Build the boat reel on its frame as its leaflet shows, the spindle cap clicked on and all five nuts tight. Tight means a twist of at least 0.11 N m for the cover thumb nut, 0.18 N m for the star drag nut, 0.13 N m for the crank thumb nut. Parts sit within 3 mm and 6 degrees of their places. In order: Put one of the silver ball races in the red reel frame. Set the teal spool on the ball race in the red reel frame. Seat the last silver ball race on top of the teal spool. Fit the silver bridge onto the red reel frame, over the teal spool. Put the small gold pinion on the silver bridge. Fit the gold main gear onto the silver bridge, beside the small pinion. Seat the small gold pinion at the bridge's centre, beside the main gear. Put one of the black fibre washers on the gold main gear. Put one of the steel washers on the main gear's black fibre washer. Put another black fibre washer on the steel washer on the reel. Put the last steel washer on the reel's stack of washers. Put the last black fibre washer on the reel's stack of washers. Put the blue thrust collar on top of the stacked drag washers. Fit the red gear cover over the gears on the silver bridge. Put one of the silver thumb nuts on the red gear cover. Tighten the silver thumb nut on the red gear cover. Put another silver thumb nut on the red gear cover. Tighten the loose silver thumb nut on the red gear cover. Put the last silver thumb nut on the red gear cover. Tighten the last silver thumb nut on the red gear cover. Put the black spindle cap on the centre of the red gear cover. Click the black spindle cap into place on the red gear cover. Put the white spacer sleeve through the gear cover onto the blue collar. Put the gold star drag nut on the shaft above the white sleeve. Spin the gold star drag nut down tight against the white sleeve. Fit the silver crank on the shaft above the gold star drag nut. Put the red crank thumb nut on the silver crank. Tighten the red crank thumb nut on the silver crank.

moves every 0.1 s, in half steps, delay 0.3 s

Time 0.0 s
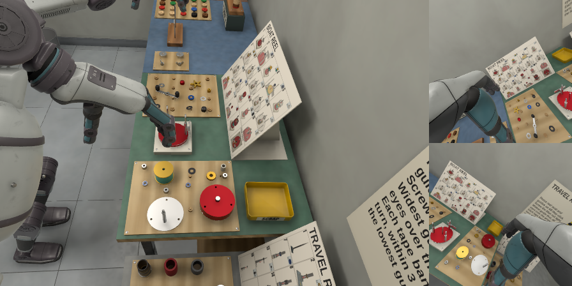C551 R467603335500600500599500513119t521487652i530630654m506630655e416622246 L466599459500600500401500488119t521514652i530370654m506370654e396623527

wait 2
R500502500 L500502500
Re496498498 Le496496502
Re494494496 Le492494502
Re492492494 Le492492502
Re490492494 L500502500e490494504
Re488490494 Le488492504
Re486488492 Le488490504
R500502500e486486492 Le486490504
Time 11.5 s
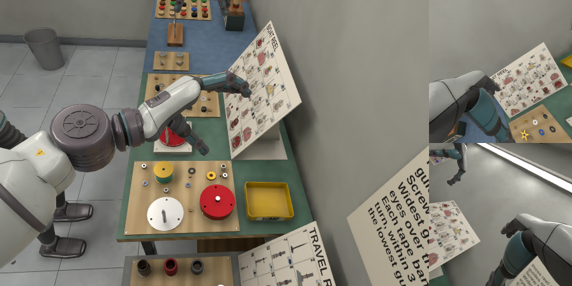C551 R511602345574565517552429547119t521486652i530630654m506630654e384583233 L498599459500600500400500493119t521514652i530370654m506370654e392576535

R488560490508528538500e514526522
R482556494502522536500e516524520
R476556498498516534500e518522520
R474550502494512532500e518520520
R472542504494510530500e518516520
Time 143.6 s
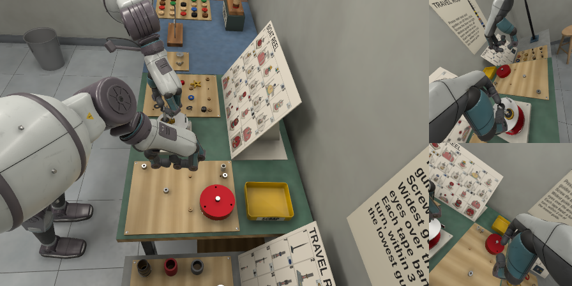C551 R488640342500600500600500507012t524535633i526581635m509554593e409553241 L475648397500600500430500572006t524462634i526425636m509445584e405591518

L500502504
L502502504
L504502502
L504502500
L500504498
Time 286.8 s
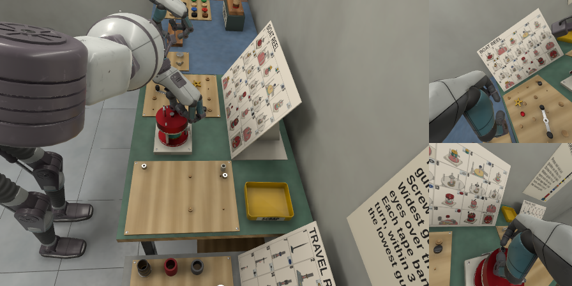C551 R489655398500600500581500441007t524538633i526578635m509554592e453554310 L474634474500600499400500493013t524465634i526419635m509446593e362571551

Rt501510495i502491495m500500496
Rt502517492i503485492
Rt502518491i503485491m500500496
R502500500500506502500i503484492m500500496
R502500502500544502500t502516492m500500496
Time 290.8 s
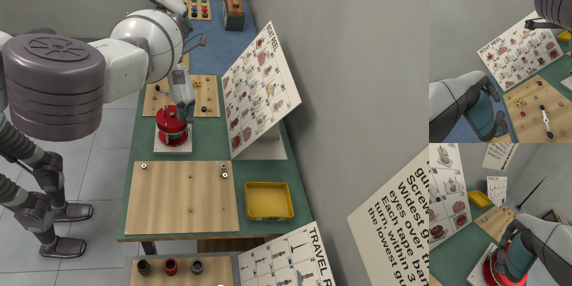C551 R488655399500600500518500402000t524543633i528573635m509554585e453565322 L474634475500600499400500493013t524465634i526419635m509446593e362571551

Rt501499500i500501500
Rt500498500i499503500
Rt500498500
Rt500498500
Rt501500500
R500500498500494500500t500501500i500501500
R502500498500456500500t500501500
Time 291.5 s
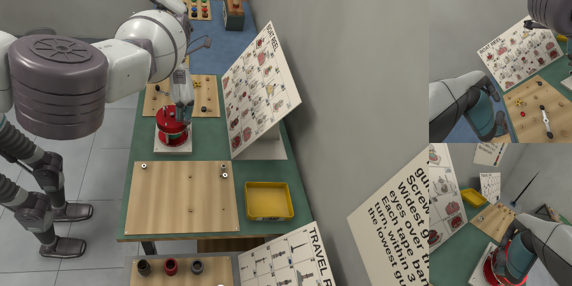C551 R488656399500600500514500401005t525539632i527576634m509554588e452567324 L474634474500600499400500493013t524465634i526419635m509446593e362571551

R504500498500416500500e506452454
R504498498500394500500
R502498496500398500500t500499500m500500502e497442430
R500498498502434500500
R498498498502474500500
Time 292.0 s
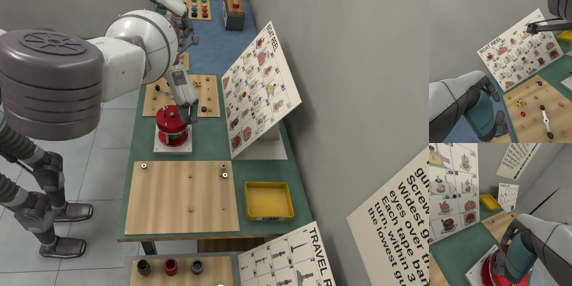C551 R489656398500600500552500414005t525540632i527577634m509554588e453562319 L474634475500600499400500493013t524465634i526419635m509446593e362571551

hold
Rt499501501i500500501m500501504
Rt499505501i500497501
Rm500501503
Rt500501500i500499500
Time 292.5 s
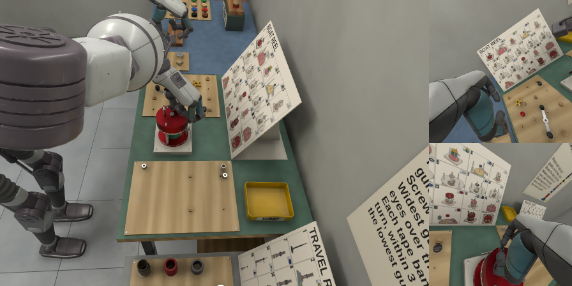C551 R489656398499600500581500441006t525539632i527577634m509554590e453554310 L474634474500600499400500493013t524465634i526419635m509446593e362571551

Rt501503498i501497498m500500498
Rt502510494i502491495m500499496
Rt502517491i503485492
R502500500t502517491i503486492m500500496
R502500500500508500500t502518491i503485492m500500496
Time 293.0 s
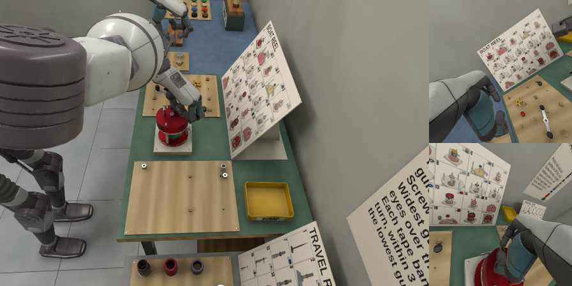C551 R489655398499600500581500441002t524541633i527574634m509555592e453554310 L474634474500600499400500493013t524465634i526419635m509446593e362571551

R502500502500544500500t502517492i502485493m500500496e502522532
R502500504502586500500t502516493i501486493m500500496
R500502504502606500500t502515493i501487493m500500496e501558566
R498502504500602502500t502511495i502491495m500500498
R500502502498566502500t501504498i500497498m500500501
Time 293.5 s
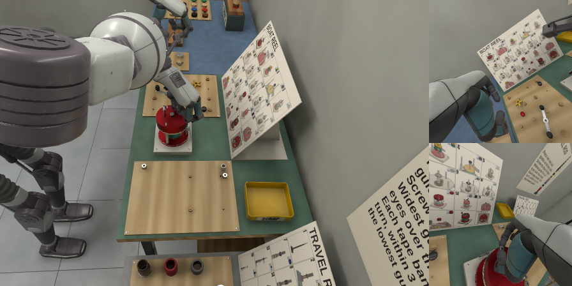C551 R488655398500600500566500425000t524543632i528573634m509554586e453556312 L474634474500600500400500493013t524465634i526419635m509446593e362571551

Rt500499500i499500500m500500503
Ri499501500
Rt501499500i500501500m500500501
Ri500502500
Rt501498500i500503500
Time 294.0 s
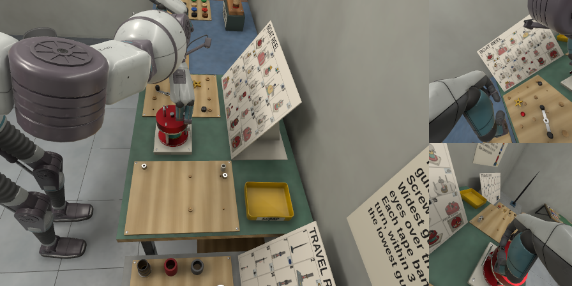C551 R488655399500600500514500401002t524541633i528573634m509554585e452567323 L474634474500600499400500493013t524465634i526419635m509446593e362571551

Rt500497499
hold
Rt500499500
R500500500500494500500i500501500
R502500500500456500500e504472478
R502500498500416500500t500501500
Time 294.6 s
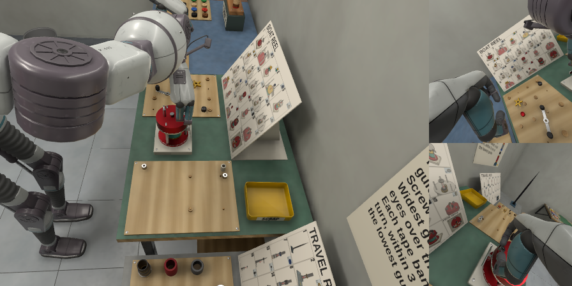C551 R488656398500600500514500401007t524538632i528577634m509554586e452567324 L474634474500600499400500493013t524465634i526419635m509446593e362571551

R502498498500394500500e501438436
R502498496502398500500i499501501m500500503
R502498498502434500500t500500501m500500504
R500500498t500499501m500500504
Re502492496
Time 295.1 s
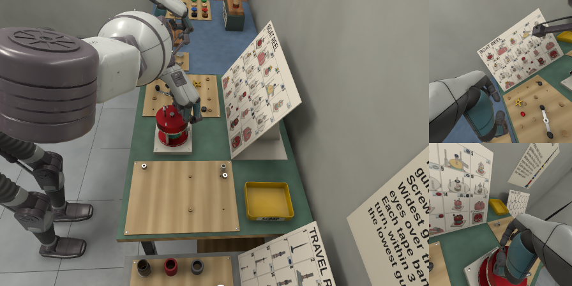C551 R489656398499600499568500426006t524539632i528577634m509554586e453559316 L474634474500600499400500493013t524465634i526419635m509446593e362571551

Rt500502500i500499500m500501504
Rt500505500i500495500
hold
Rt500499500i499500500
Rt500504498i500498498m500500498
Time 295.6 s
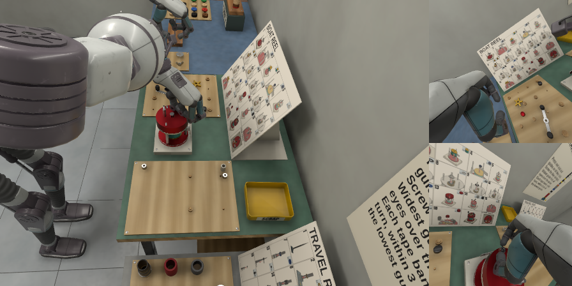C551 R489656398499600500580500441006t524539633i527578635m509554591e453554310 L474635475500600499400500493013t524465634i526419635m509446593e362571551

Rt501511494i502492495m500499496
Rt502518491i503485492
Rt503518491i503486492m500500496
R500500500500506500500t503518491i503484492m500500496
R500500500500544500500i503485492m500500496
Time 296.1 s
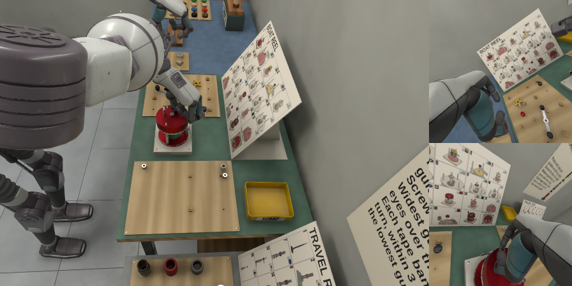C551 R489656398500600500580500441001t524542633i527573634m509554590e453554310 L474634474500600499400500493013t524465634i526419635m509446593e362571551

R500500502502586500500t502516493i502485493m500500496e502546556
R500502504502606502500t501515493i501487493m500500496
R500502504500602502500t501511495i500491495m500500498e497556560
R498504502498566502500t501504498i502496498m500500501
Rt501500500i502500500m500500503
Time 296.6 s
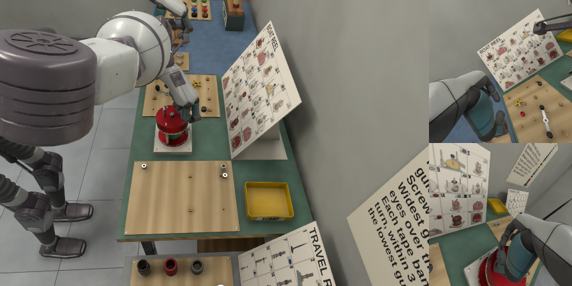C551 R488655398500600501550501414000t525543633i528573635m509554584e453560315 L474634474500600500400500493013t524465634i526419635m509446593e362571551

R500502500t500499500
Rt500499500i500501500m500500501
Rt500499500i500501500
Rt500498499i500503499
Rt500497499i500503499
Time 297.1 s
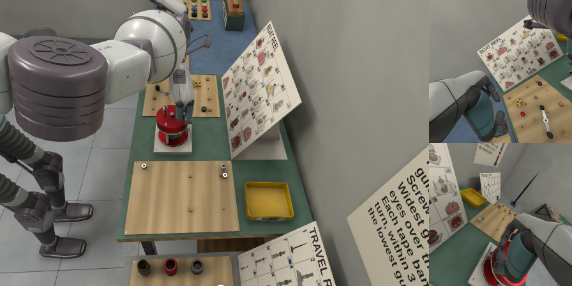C551 R488655399500600500514500401002t525541633i529573635m509554585e452567324 L474634474500600500400500493013t524465634i526419635m509446593e362571551

Ri500503500
Rt500499501m500500502
Rt500500501i499501501m500500504
Ri498501501m500500506
hold
Rm500500503
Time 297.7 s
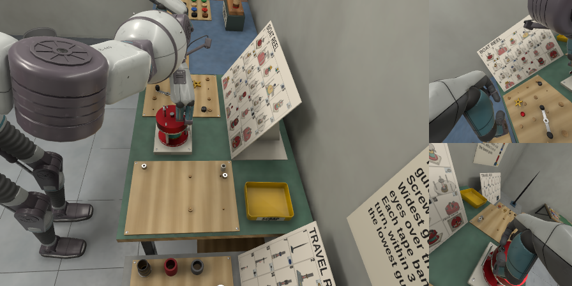C551 R488655398500600500514500401007t525538632i529577634m509554586e452567324 L474634474500600499400500493013t524465634i526419635m509446593e362571551

hold
Ri499501501
hold
R500502498500494500500
R500502498500456500500
R502502496500416500500i500502501e504452454
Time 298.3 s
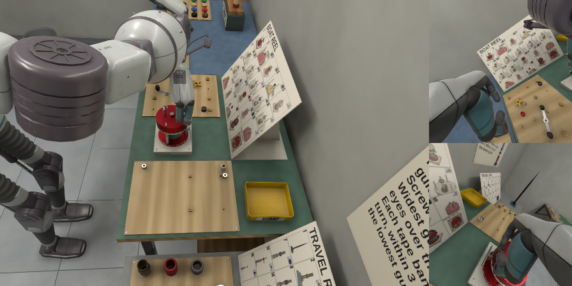C551 R488655399500600500514500401007t524538633i526578635m509554592e452567324 L474634474500600499400500493013t524465634i526419635m509446593e362571551

R504500496500394500500
R502500496500398500500e497442430
R500500498502434500500
Ri500499499
hold
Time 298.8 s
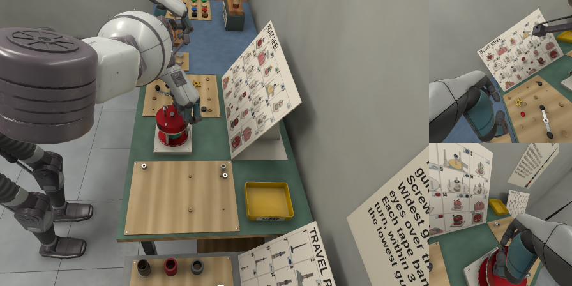C551 R489656398499600499568500426008t525538633i526579636m509554592e453559316 L474634474500600499400500493013t524465634i526419635m509446593e362571551

Rt500501500i500498499m500500501
Rt499505500i500495500
hold
Rt499500500i501496500
Rt501502498i501498498m500500499
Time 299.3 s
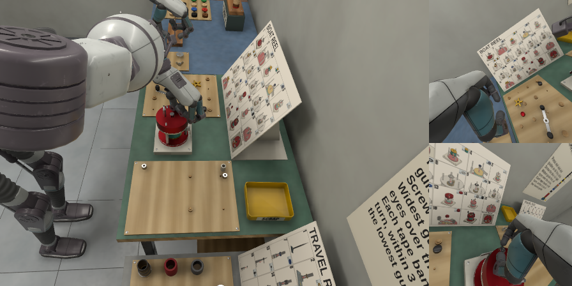C551 R489656398500600500580500441007t525539633i526578635m509554592e452555310 L474634475500600499400500493013t524465634i526419635m509446593e362571551

Rt502510495i502492495m500500496
Rt503517492i503486492
Rt502517491i502486492m500500496
R500498500500506500500t502518491i502484492m500500496
R500500500500544500500t502517492i502485492m500500496e504522532
R500500502502586500500t502516493i503485493m500500496
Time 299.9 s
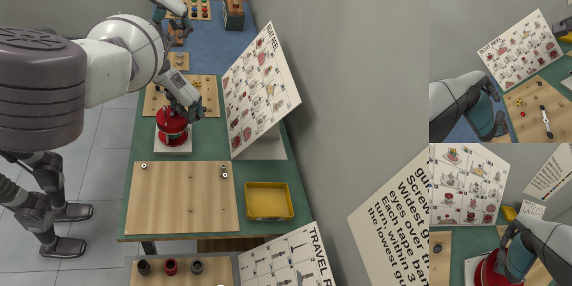C551 R489656398500600500580500440001t524542632i528573633m509554591e452555310 L474634474500600499400500493013t524465634i526419635m509446593e362571551

R498502502500606500500t502515493i503487493m500500496e501558566
R498502502500602502500t501511495i502491495m500500498
R498502502500566502500t500504499i500497499m500500501
Rt501500500i499500500m500500503
Rt501499500
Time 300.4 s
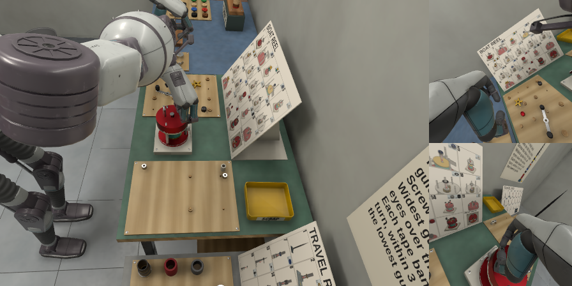C551 R488655398501600501541500409000t524542633i527572634m509554584e453563319 L474634474500600500400500493013t524465634i526419635m509446593e362571551

Ri500501500m500500501
Rt501499499i500502499
Rt500498499i499504499
hold
Rt500498500
